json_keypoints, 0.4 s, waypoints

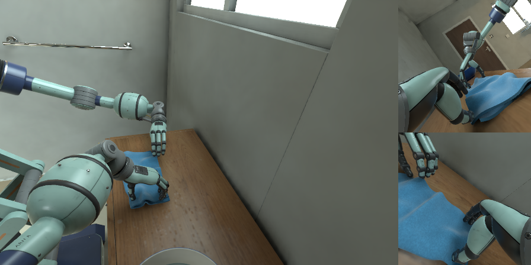R 537 -179 21, 2 0 -100, 100 -1 2, 70, tips 15 5 125, 21 89 126, 4 91 125, -13 85 121. L 602 4 33, -12 -62 -78, 14 76 -63, 39, tips 15 -20 124, 21 -74 126, 4 -74 126, -13 -74 122. Camera 473 -627 548, 37 76 -53, 92 -37 11
{"right": {"points": [534.4, -179.0, 140.7, 491.8, -179.0, 19.8, 581.7, -179.7, 21.6], "thumb": [14.8, 5.0, 124.7], "index": [21.1, 89.0, 125.7], "middle": [3.9, 91.0, 125.1], "ring": [-12.6, 85.0, 121.3]}, "left": {"points": [616.1, 78.2, 126.7, 605.9, 26.5, 14.9, 597.5, -18.4, 52.0], "thumb": [14.6, -19.9, 124.4], "index": [20.9, -73.6, 125.8], "middle": [4.1, -74.0, 125.6], "ring": [-12.5, -74.2, 121.8]}}

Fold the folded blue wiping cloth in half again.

{"right": {"points": [535.4, -177.9, 139.4, 492.0, -178.4, 18.8, 582.4, -178.5, 20.1], "thumb": [14.9, 4.5, 124.3], "index": [21.1, 88.8, 126.0], "middle": [3.8, 90.4, 125.9], "ring": [-12.6, 85.6, 121.3]}, "left": {"points": [617.3, 70.0, 124.6, 608.1, 19.6, 11.4, 599.2, -29.3, 52.1], "thumb": [12.5, -15.2, 125.1], "index": [20.8, -73.2, 125.8], "middle": [4.2, -73.9, 126.0], "ring": [-12.7, -74.3, 122.1]}}
